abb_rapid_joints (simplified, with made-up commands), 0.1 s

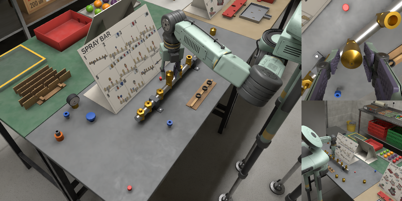R joints -99 111 75 116 -116 -93 -159, 556 233 107, 0 0 -100, -68 -74 0, 43. Torso joints 617. Base. Camera 177 935 830, 37 -55 -75, -83 -56 0
MoveAbsJ [-98.7,111.5,74.6,116.1,-115.9,-93.4,-158.5], v10, fine, tool0;
g_MoveTo 42.6;
Set_torso [616.5];
Set_base [0.0,0.0,0.0];

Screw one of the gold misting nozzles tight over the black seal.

g_MoveTo 29.7;
